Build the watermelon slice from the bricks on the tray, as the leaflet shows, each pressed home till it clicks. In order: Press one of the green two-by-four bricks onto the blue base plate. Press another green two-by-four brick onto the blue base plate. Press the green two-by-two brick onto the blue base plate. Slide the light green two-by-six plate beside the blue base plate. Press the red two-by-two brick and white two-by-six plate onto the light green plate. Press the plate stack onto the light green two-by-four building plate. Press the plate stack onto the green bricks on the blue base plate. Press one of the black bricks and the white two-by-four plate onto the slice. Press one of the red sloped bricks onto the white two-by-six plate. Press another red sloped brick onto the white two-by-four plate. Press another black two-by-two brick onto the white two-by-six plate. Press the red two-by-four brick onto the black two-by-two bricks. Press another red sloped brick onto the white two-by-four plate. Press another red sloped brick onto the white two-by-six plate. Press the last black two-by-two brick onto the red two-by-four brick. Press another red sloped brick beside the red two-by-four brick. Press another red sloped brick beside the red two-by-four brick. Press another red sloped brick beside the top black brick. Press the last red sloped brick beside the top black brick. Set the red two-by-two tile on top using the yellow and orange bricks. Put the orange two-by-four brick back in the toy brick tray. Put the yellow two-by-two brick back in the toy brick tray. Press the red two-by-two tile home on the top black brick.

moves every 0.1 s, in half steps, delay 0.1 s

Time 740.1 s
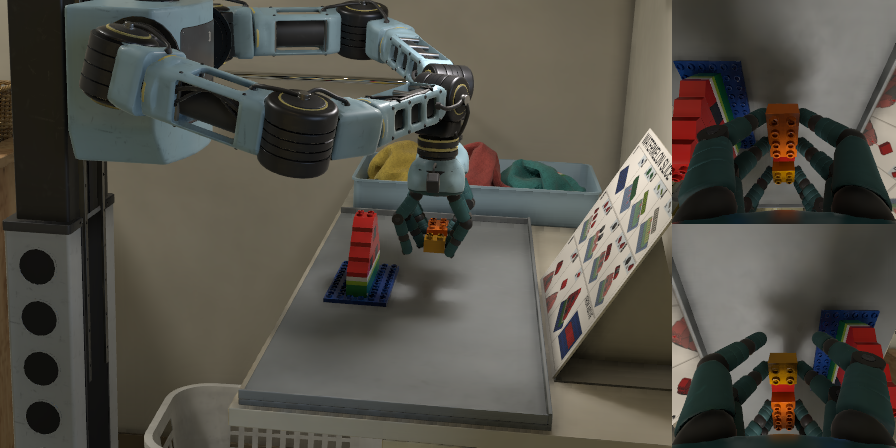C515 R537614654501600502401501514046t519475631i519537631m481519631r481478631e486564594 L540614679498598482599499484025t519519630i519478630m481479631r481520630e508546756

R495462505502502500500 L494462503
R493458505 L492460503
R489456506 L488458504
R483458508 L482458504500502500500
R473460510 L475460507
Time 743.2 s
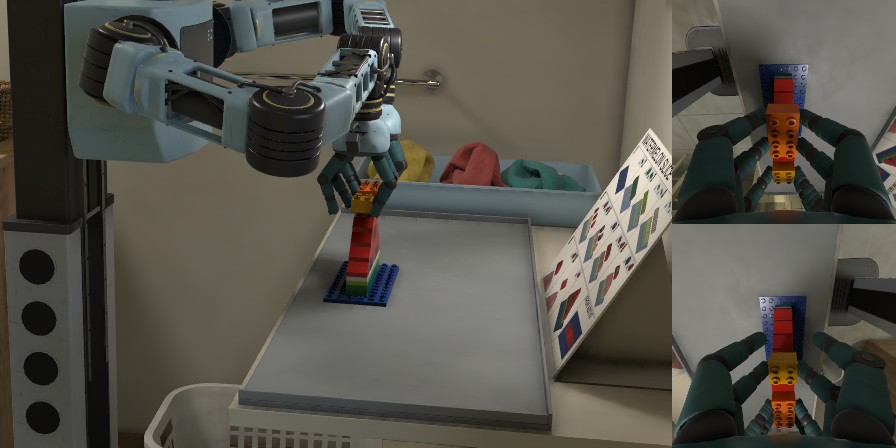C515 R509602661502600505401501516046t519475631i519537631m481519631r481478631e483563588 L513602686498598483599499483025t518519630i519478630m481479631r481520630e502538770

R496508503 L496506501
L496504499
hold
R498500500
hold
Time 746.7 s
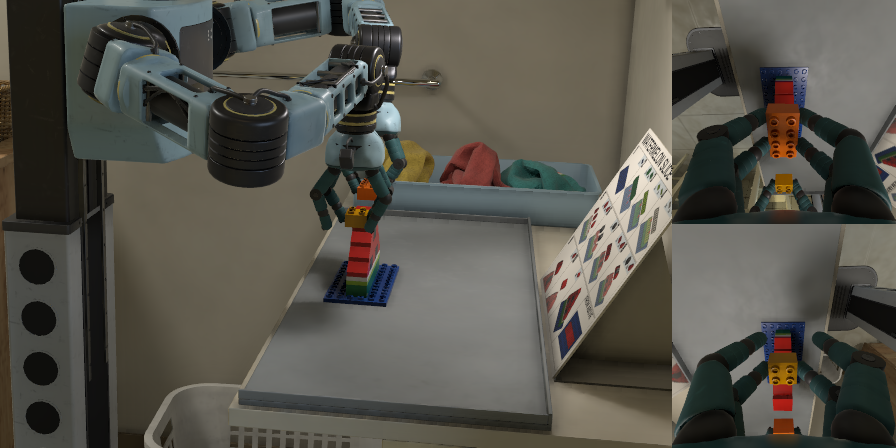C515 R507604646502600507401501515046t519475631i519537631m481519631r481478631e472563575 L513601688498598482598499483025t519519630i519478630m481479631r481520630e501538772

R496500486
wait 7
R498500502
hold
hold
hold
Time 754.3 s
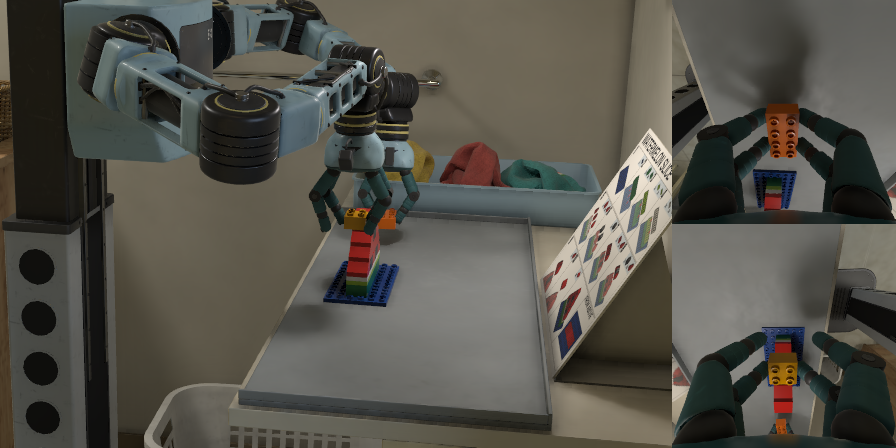C515 R507604644502600507401501515046t519475631i519537631m481519631r481478631e470562573 L523627737499599484600500491024t519519630i519478630m481479631r481520630e476550800

L502536528
L500526512
L498518502
L498512498
L498506498
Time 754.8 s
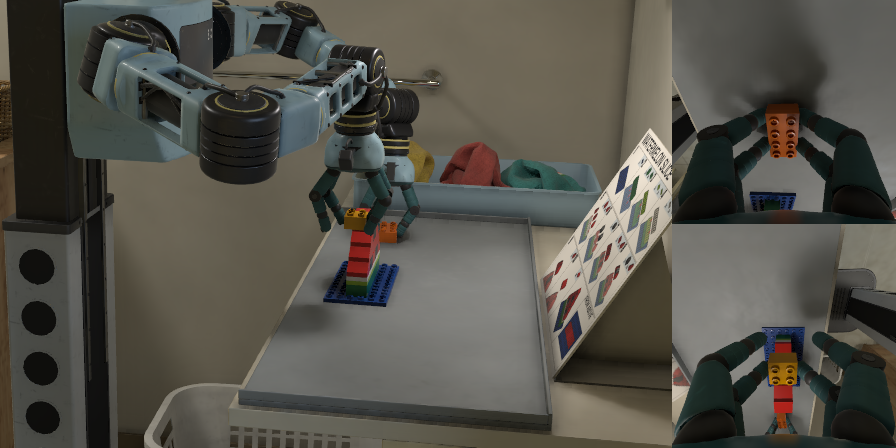C515 R507604644502600507401501515046t519475631i519537631m481519631r481478631e470562573 L523634742499599484600500491024t519519630i519478630m481479631r481519630e474552801

hold
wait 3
Lt500486494i500522491m500524490r500477490
Lt500501500i500501500m500501500r500501500
Lt500502500i500498500m500498500r500502500
Lt500503500i500496500m500496500r500504500
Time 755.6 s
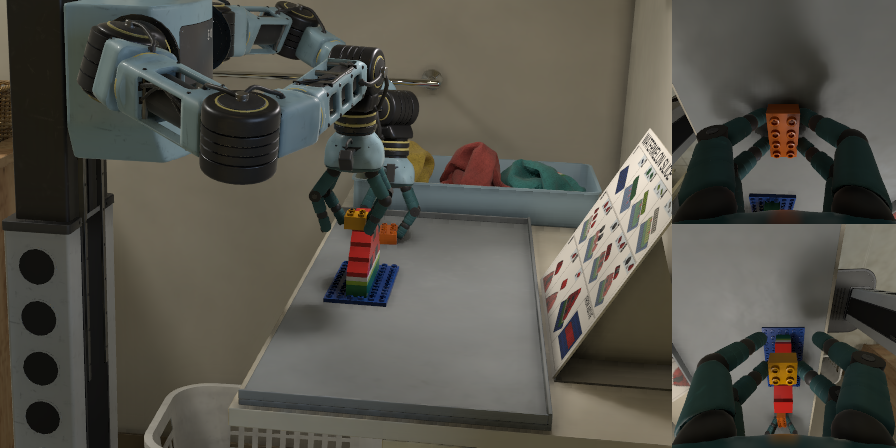C515 R507604644502600507401501515046t519475631i519537631m481519631r481478631e470562573 L523634742499599484600499491027t519521630i519478630m481478631r481521631e475552801

Lt500509500i500489500m500490500r500509500
Lt500511501i500488501m500489500r500511500
Li500487501m500493500r500508500
Lt500504501i500488501
Li500490500r500501500
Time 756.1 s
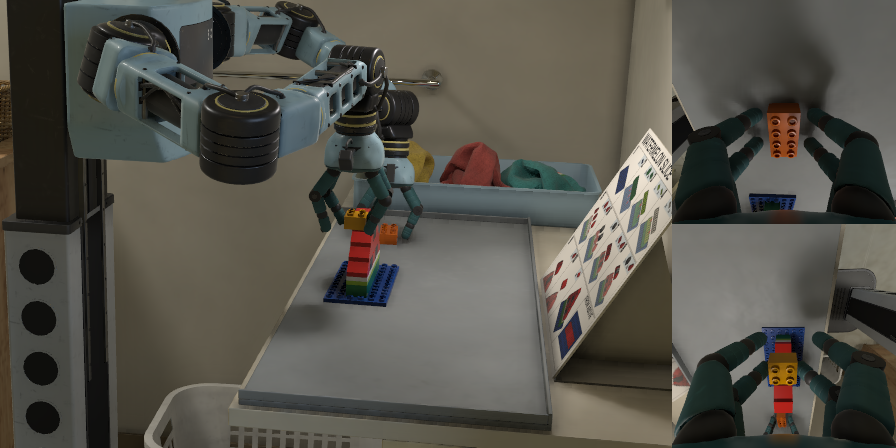C515 R507604644502600507401501515046t519475631i519537631m481519631r481478631e470562573 L523634742499599484600499491048t519532631i519469631m481468631r481532631e475552801

Li500492500
Li500494500
Li500500501
Li500504500
Li500505500
hold
Li500505500
L498498500i500501500m500501500r500499500
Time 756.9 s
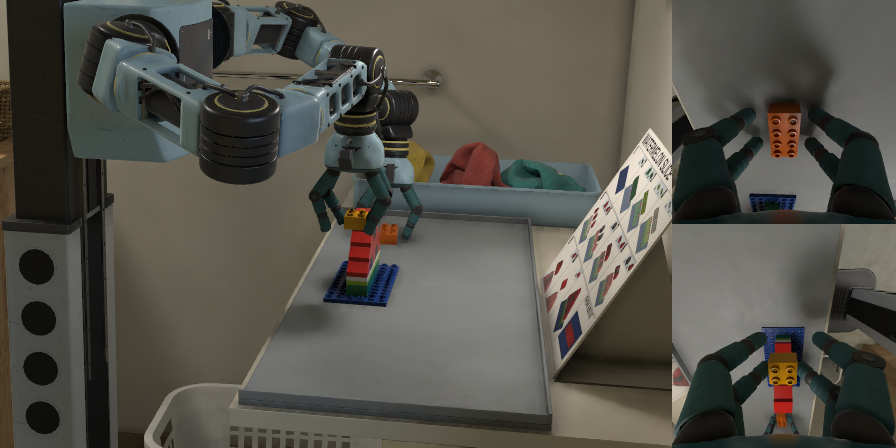C515 R507604644502600507401501515046t519475631i519537631m481519631r481478631e470562573 L523634742499599484600499491053t519533631i519463631m481468631r481532631e475552801

L498488500t500495499i500506500m500506499r500494500
L500472502t500492499i500511499m500512498r500488499
L499446504t499500500i500503500m500499500r500501500
L499426506t500503500
L497414510
L497410510
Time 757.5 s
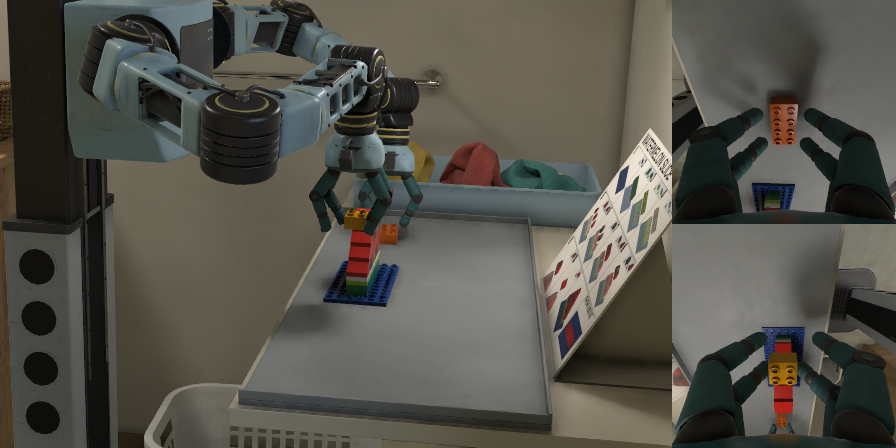C515 R507604644502600507401501515046t519475631i519537631m481519631r481478631e470562573 L523627743499599484600499491044t519530631i519470631m481472631r481528631e472551802

L498408512500500502500
L498408512
L496408513
L496412513
L493424511
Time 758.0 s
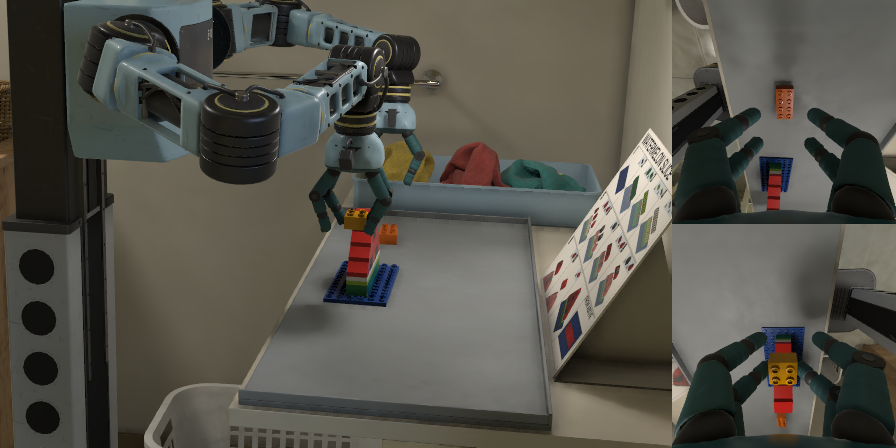C515 R507604644502600507401501515046t519475631i519537631m481519631r481478631e470562573 L523608745499599484600499491048t519532631i519468631m481468631r481532631e467548804

L495442507
L497466504
hold
L498494500
hold
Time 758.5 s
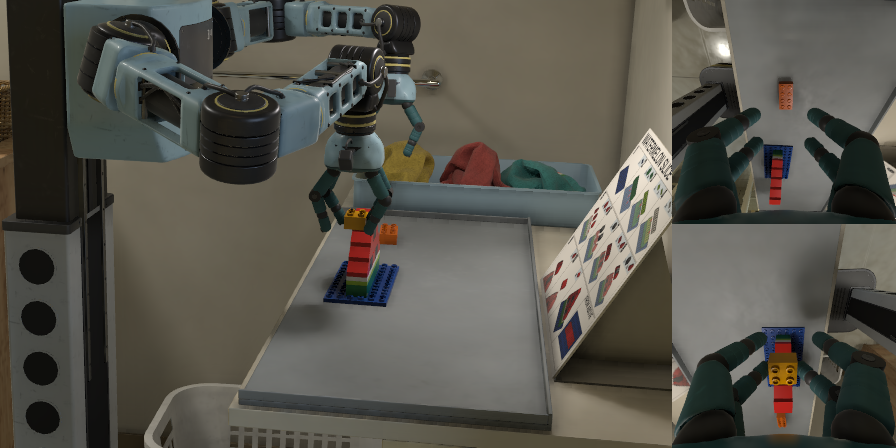C515 R507604644502600507401501515046t519475631i519537631m481519631r481478631e470562573 L523597747499599484600500491048t519532631i519468631m481468631r481532631e466546805

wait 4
L498498498
hold
hold
R493498481500506500500
R489498461500512500500
R483500436500520500500
R477502420500526502500
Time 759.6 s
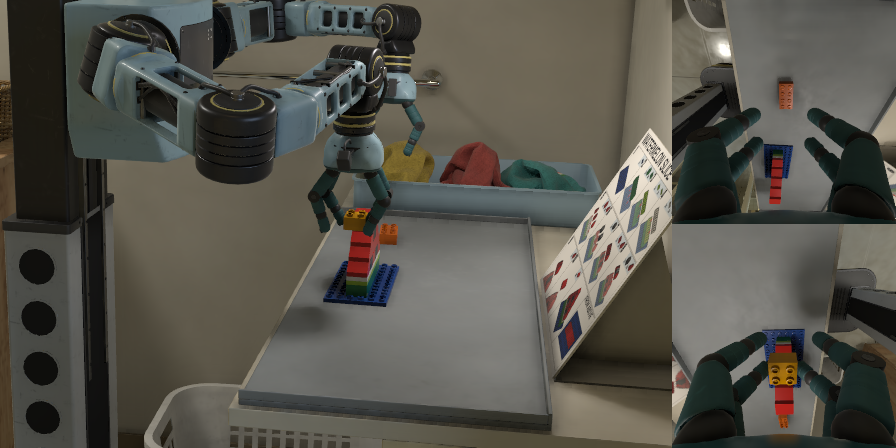C515 R506604642502600507402501518046t519475631i519537631m481519631r481478631e468562571 L523597747499599484600500491048t519532631i519468631m481468631r481532631e466546805

R475506415498534502500
R473508419498540502500
R472514429498544502500 L498500498
R472516437498544502500
R470518441498546502500
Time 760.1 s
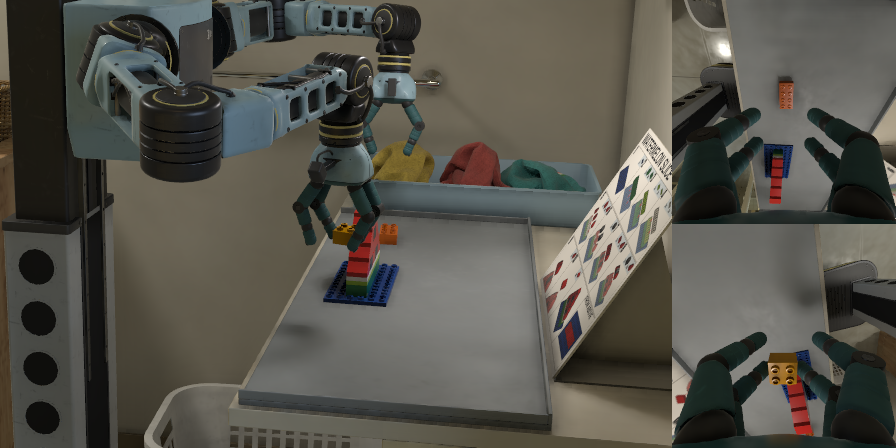C515 R502605626503600506409500541046t519475631i519537631m481519631r481478631e453559562 L523597747499599484600500491048t519532631i519468631m481468631r481532631e466546805

R470520443498546502500
R471520445499546504500
R469522446499544504500
R471522445497546504500
R471522445496546503500
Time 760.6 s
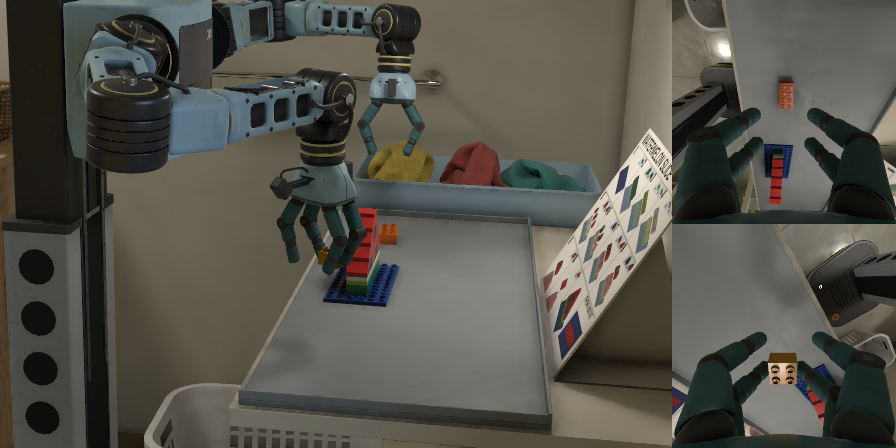C515 R496610613503600504427499569046t519475631i519537631m481519631r481478631e440556557 L523597747499599484600500491048t519532631i519468631m481468631r481532631e466546805

R471520445498546502500
R470520443498544502500
R470520443498544502500
R470522443498546502500
R471522445498546502500
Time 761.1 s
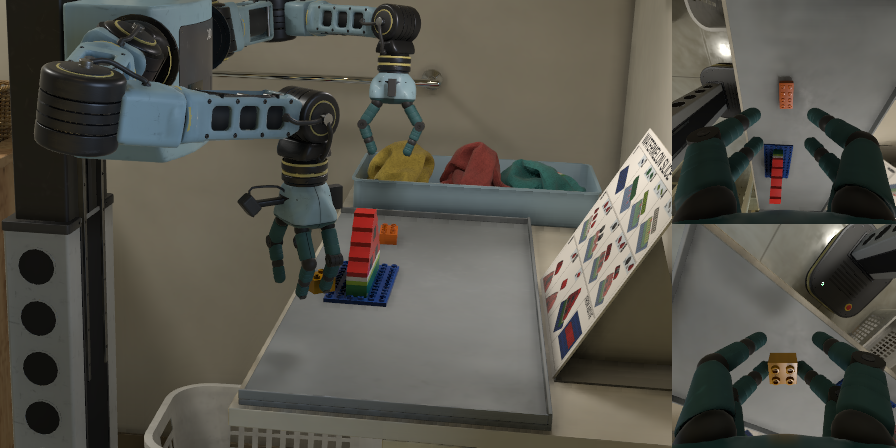C515 R490614602502600502454499589046t519475631i519537631m481519631r481478631e427552555 L523597747499599484600500491048t519532631i519468631m481468631r481532631e466546805

R471524445498546502500
R470528443498546502500
R472534443496546503500
R474546441496542503500
R476554443498540502500
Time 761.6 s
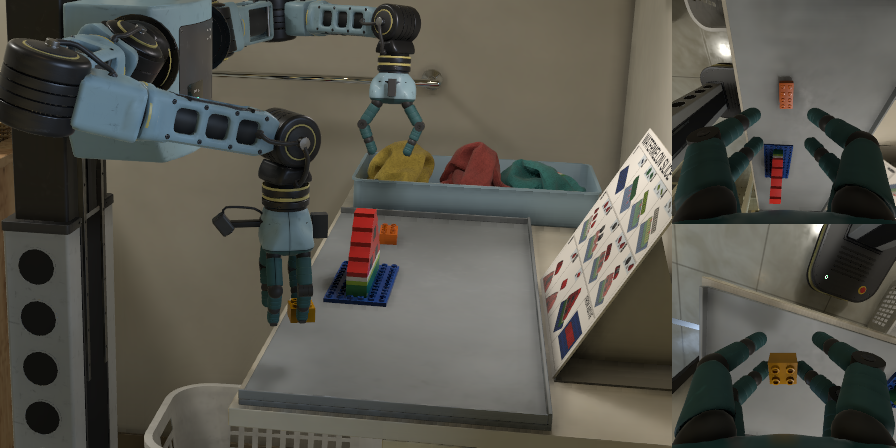C515 R484620590501600501486499599046t519475631i519537631m481519631r481478631e417546556 L523597747499599484600500491048t519532631i519468631m481468631r481532631e466546805

R481556450498532502500
R487548459498524500500
R491538477498514500500
R494528489
R498522498
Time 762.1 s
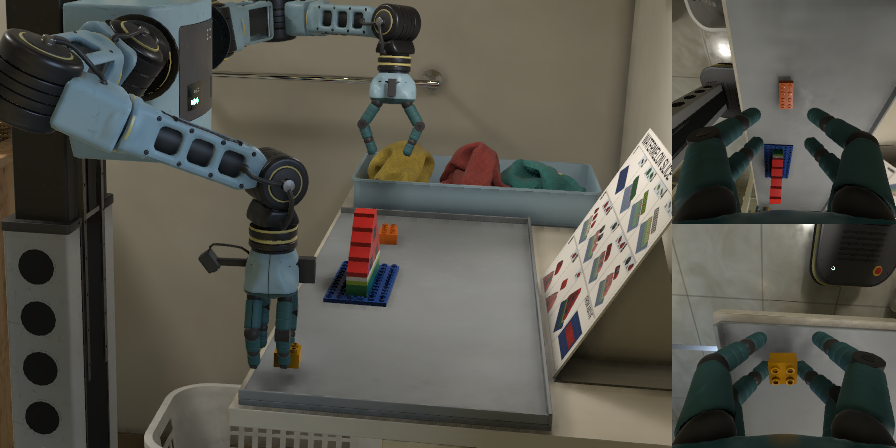C515 R481631580499600500508500600046t519475631i519537631m481519631r481478631e415545556 L523597747499599484600500491048t519532631i519468631m481468631r481532631e466546805

R498516500
hold
R498504500
hold
hold
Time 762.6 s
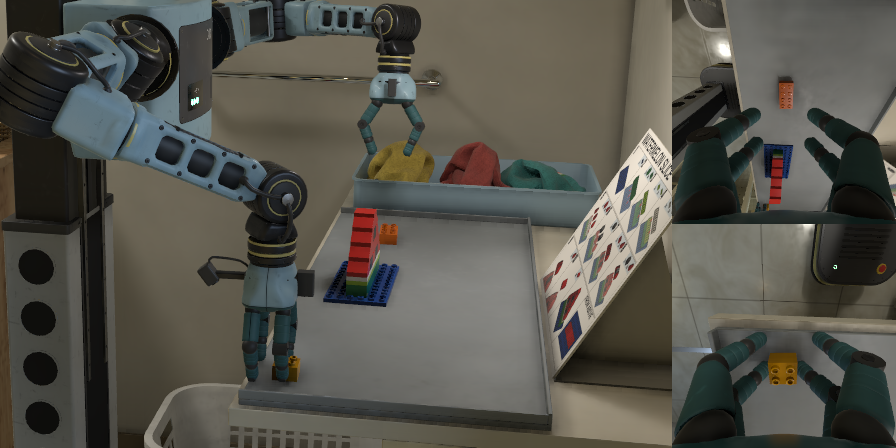C515 R481634579499600499509501600046t519475631i519537631m481519631r481478631e416546556 L523597747499599484600500491048t519532631i519468631m481468631r481532631e466546805

hold
Rm500477490r500524490
Rm500499500r500499500
Rt500498500i500502500m500502500r500498500
Rt500495500i500505500m500504500r500496500
Rt500489500i500510500m500516500r500487500
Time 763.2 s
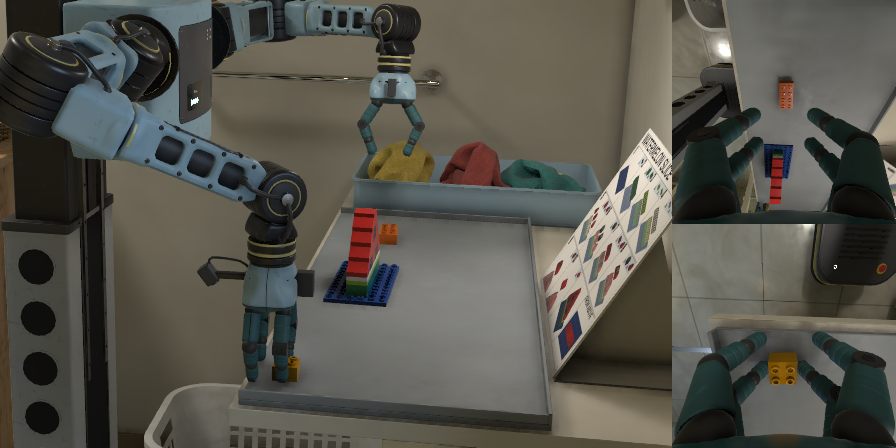C515 R481634579500600499509501600048t519474631i519538631m481521631r481476631e416546556 L523597747499599484600500491048t519532631i519468631m481468631r481532631e466546805

Ri500506500m500518500r500485500
Ri500501500m500513500r500490500
Ri500495500m500505500
Ri500492500
hold
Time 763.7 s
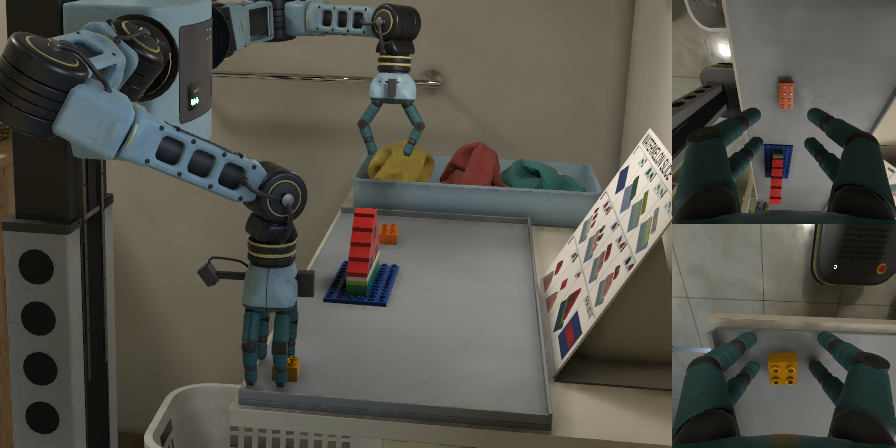C515 R481634579499600499509501600062t519464631i519542631m481537631r481464631e416546556 L523597747499599484600500491048t519532631i519468631m481468631r481532631e466546805

hold
hold
R498486500
R498468500
R498444502
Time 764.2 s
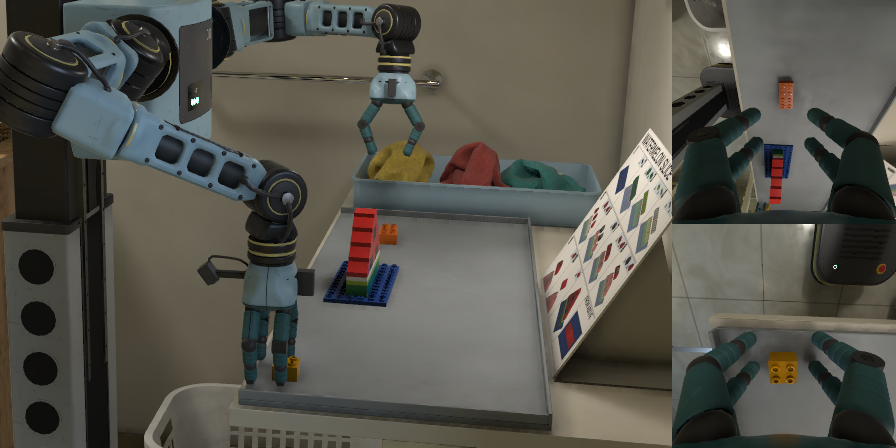C515 R481633579499600499509501600057t519464631i519537631m481536631r481464631e416546556 L523597747499599484600500491048t519532631i519468631m481468631r481532631e466546805

R501426506
R503416510e480492505
R506412511
R506410511
R506408513
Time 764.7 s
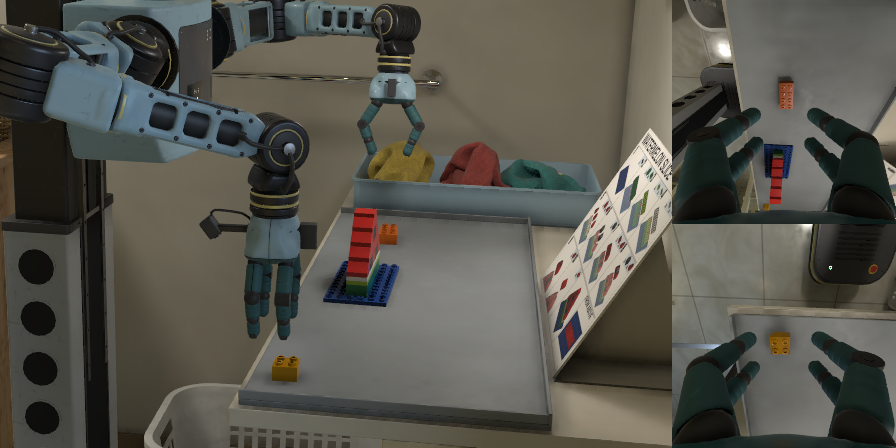C515 R481617581500600499509501600057t519464631i519537631m481536631r481464631e412543557 L523597747499599484600500491048t519532631i519468631m481468631r481532631e466547805

R508408515
R508410515
R508424513
R505442509
R503466506
